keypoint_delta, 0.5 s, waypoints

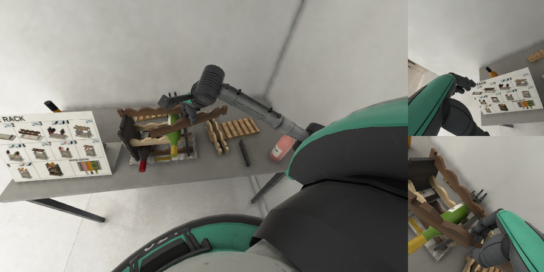R -42 374 374, 1 100 1, -44 0 90, 8, tips 15 36 124, 24 58 125, 7 58 126, -10 43 56, -22 42 51. L -531 90 184, 0 100 0, 45 0 -89, 96, tips 15 12 123, 21 -106 124, 4 -106 125, -13 -107 122, -28 -104 102. Base. Head -27 50. Camera 657, 1 78 62, 100 -1 0

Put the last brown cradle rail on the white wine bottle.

R383504512491500507507499497t501511496i498494498m499494497r501499501l501500500 L500500499500500501500500501 B500500500 E501500
